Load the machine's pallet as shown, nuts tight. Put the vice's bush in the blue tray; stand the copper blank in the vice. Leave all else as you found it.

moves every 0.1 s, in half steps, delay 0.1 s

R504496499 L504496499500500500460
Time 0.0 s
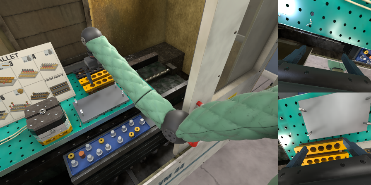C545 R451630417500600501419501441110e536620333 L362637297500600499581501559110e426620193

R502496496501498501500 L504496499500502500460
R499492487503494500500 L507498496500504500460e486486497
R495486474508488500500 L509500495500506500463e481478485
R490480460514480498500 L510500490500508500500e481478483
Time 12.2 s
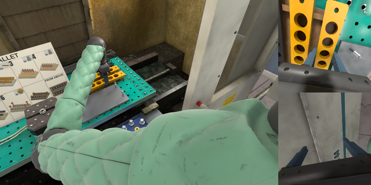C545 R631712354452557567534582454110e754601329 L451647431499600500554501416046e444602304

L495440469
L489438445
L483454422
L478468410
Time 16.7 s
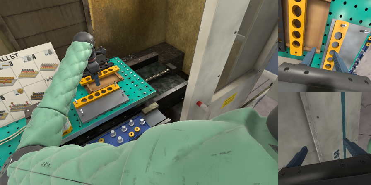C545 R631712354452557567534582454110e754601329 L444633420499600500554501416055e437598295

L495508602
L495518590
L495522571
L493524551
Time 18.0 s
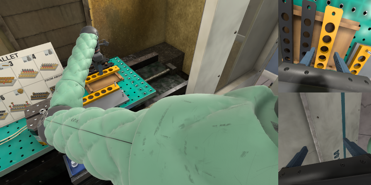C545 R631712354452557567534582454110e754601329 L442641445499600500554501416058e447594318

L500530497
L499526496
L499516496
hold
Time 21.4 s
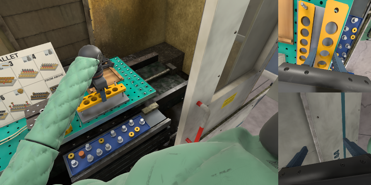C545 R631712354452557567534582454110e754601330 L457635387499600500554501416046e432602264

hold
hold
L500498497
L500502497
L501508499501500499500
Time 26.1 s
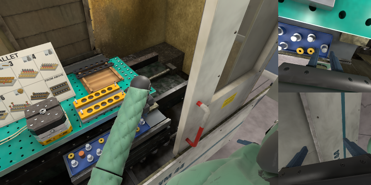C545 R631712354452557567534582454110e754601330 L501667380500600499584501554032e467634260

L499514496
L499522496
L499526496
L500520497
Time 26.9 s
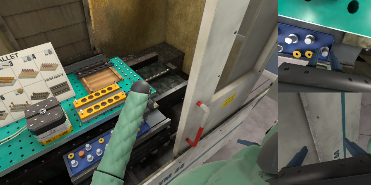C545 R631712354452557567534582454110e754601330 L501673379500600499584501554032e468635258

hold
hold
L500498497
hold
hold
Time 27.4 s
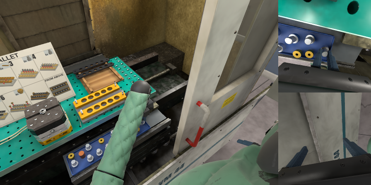C545 R631712354452557567534582454110e754601330 L501673379500600499584501554016e468635258

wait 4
L497498497
hold
hold
hold
L499488499
L499472499
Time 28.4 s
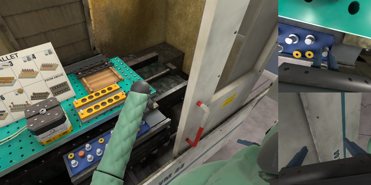C545 R631712354452557567534582454110e754601330 L500673379500600499584501554016e467635258

L497444500
L493420501e478484524
L483404508e441456540
L474398516e405424551
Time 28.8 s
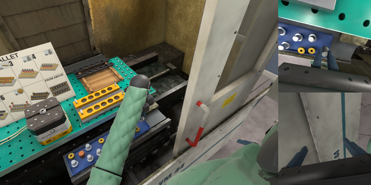C545 R631712354452557567534582454110e754601330 L500663380500600499584501554016e465633261

L465396525e388400562
L460406530e395392561
L447412540e398384561
L438422548e412386556
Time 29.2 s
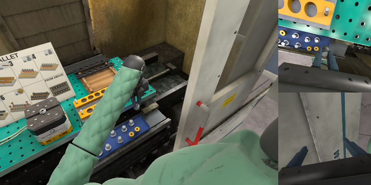C545 R631712354452557567534582454110e754601330 L492641386499600499584501554016e440609275

L428434555e441412551
L422446560e471444545
L422468560e489470538
L418484562e495476538
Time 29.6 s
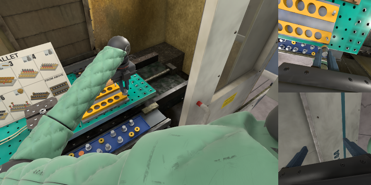C545 R631712354452557567534582454110e754601330 L477629398500600498584501554016e431595283

L421506559
L428522555
L448536538
L465538525
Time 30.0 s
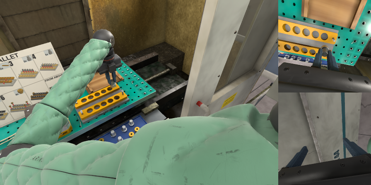C545 R631712354452557567534582454110e754601329 L462632411500600498584501554016e432593289

L484530510
L493520504
L497510500
hold
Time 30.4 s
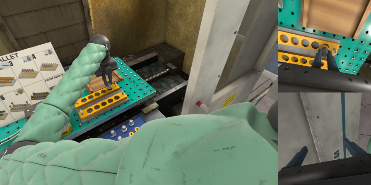C545 R631712354452557567534582454110e754601329 L458638413500600499584501554016e433594290

hold
hold
L500498497
L501500499
L501504499
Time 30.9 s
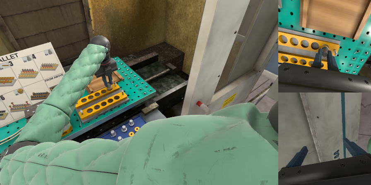C545 R631712354452557567534582454110e754601329 L458638414500600499584501554016e433595290

L501508499
L500514497
L499516496
L499514496
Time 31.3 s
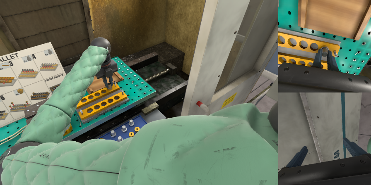C545 R631712354452557567534582454110e754601329 L459641414500600499584501554016e433595290

L497508497
hold
L500500497
L500498497
hold
L500498497500500500515
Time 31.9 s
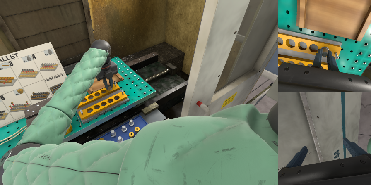C545 R631712354452557567534582454110e754601329 L458643414500600499584501554016e434596289

L500498497500500500508
hold
hold
L500496497
L500486497
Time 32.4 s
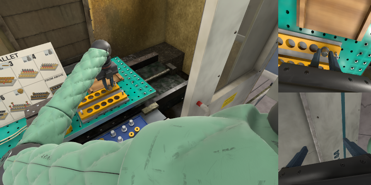C545 R631712354452557567534582454110e754601329 L458643414500600499584501554024e434596289

L500474494
L507458485
L522452471
L539462449e488494476
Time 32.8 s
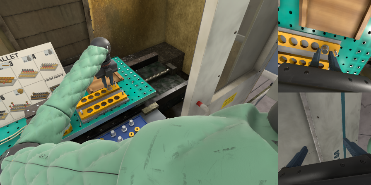C545 R631712354452557567534582454110e754601329 L460637412500600499584501554024e432595288

L554478429500500500508
L559500419
L563520418
L560540424
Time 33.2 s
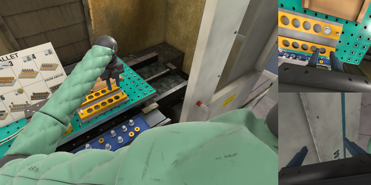C545 R631712354452557567534582454110e754601329 L471634398499600499584501554032e430596277

L555554431
L547568436
L542578440
L532578456
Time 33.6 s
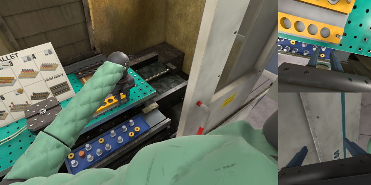C545 R631712354452557567534582454110e754601330 L481645385499600499584501554032e432601269

L523576469e515520478
L515568483
L509556492
L504538496
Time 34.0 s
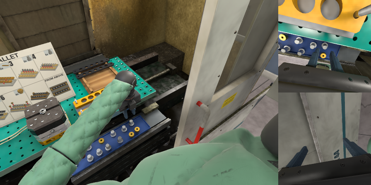C545 R631712354452557567534582454110e754601330 L486661378500600499584501554032e435605263

L500520497
L500506497
hold
L500498497
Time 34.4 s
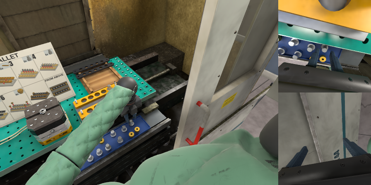C545 R631712354452557567534582454110e754601330 L487667378500600499584501554032e436607262

hold
hold
L499506499
L497514497
L497522497
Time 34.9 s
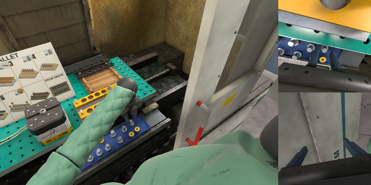C545 R631712354452557567534582454110e754601330 L486668378500600499584501554032e437608262

L499524499
L501520499
L500512497
L500504497
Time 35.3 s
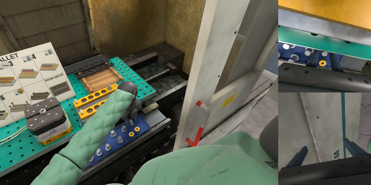C545 R631712354452557567534582454110e754601330 L486673378500600499584501554032e438609262

hold
L500498497500500500468
hold
hold
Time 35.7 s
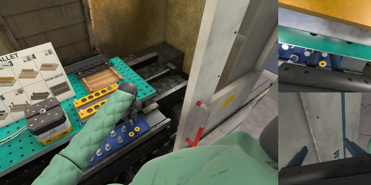C545 R631712354452557567534582454110e754601330 L486673378500600498584501554022e438609262

hold
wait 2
L499486499
L500470500
L497444503
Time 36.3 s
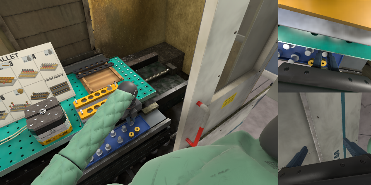C545 R631712354452557567534582454110e754601330 L486671378500600498584501554016e438609262

L494422503
L489406505e476470515
L483400511e474466522
L471402522
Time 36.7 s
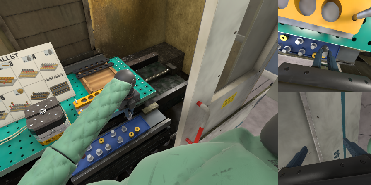C545 R631712354452557567534582454110e754601330 L485655379499600499584501554016e434605263

L458410532
L445422544
L432438554
L425460560
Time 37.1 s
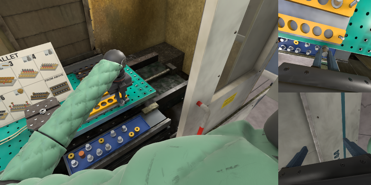C545 R631712354452557567534582454110e754601330 L473637389500600498584501554016e429597272

L419480563
L424496562
L431506558
L447512545
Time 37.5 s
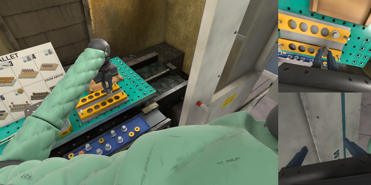C545 R631712354452557567534582454110e754601330 L458636402500600498584501554016e429594280

L458512537
L473508523
L483502511e500494514
L491500503e497492508
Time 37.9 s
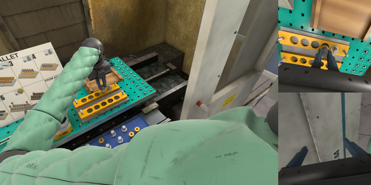C545 R631712354452557567534582454110e754601329 L451638408500600498584501554016e429593284

Le500498506
hold
hold
L501498499
L503500500
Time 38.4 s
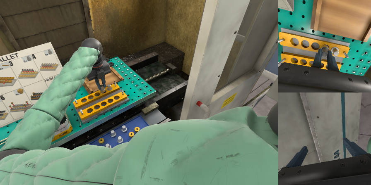C545 R631712354452557567534582454110e754601329 L451638408500600499584501554016e429592284

L503504500
L501508499
L502512496
L502516496
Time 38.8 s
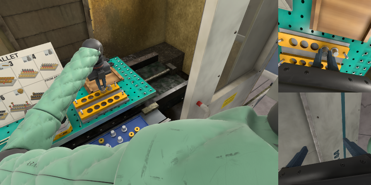C545 R631712354452557567534582454110e754601329 L451640409500600498584501554016e430593284

L500514497
L500510497
hold
hold
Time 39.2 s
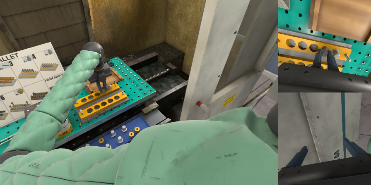C545 R631712354452557567534582454110e754601329 L451643409500600499584501554016e430594284

L500500497500500500514
L500500497500500500508
hold
hold
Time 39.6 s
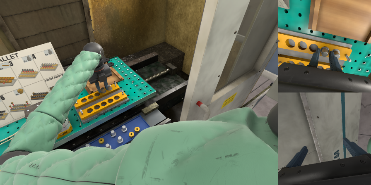C545 R631712354452557567534582454110e754601329 L451643408500600499584501554030e430594283

hold
hold
L500494497
L502482496
L504470493
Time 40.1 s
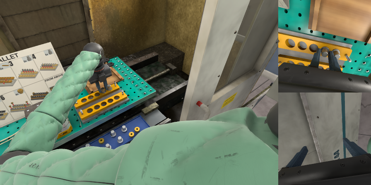C545 R631712354452557567534582454110e754601329 L451643408500600498584501554024e430594283

L513460479
L525460460
L541478436
L556504416500500500508
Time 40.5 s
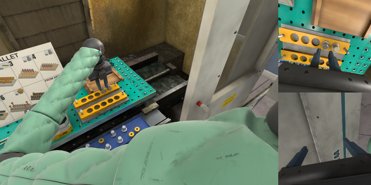C545 R631712354452557567534582454110e754601330 L455636403499600499584501554024e428593278

L560530407
L562546408e502516435
L557560415e504516438
L553572419
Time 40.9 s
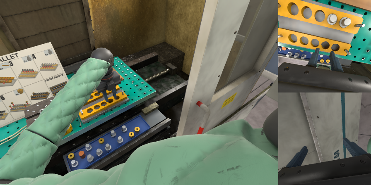C545 R631712354452557567534582454110e754601329 L467642385499600499584501554032e428596263

L544576430
L538576442
L528570460
L516560476
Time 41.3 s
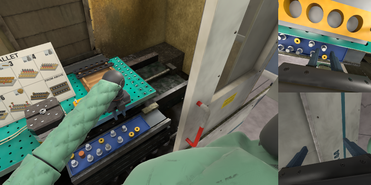C545 R631712354452557567534582454110e754601330 L476658371499600499584501554032e431601253

L509544486
L503526494
L501510499
hold
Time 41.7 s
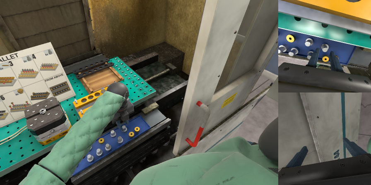C545 R631712354452557567534582454110e754601330 L477667369499600499584501554032e432603252

L500498497
hold
hold
L500504500
L500512500
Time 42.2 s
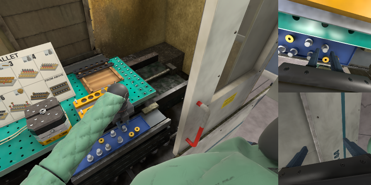C545 R631712354452557567534582454110e754601330 L478667369499600499584501554032e432603252

L500520500
L499522499
L500518497501500499500
L500510497
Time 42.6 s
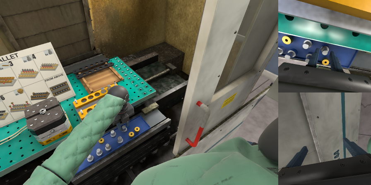C545 R631712354452557567534582454110e754601330 L477672369500600499584501554032e434604252

L500504497
hold
hold
L501498499500500500468
